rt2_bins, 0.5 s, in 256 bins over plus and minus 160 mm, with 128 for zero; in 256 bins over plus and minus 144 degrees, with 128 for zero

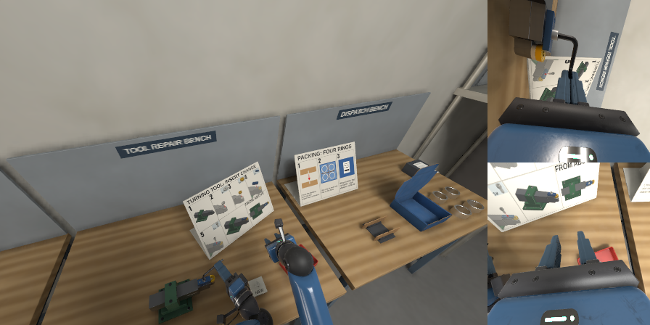R 504 -90 178, 67 20 -72, 44 -88 17, 34. L 424 112 115, 72 69 -1, 1 1 100, 6. Base. Camera 116 4 860, 79 4 -62, 5 -100 0

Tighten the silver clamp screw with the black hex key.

0 128 128 128 128 128 128 163 123 124 128 128 128 123 255 128 128 128
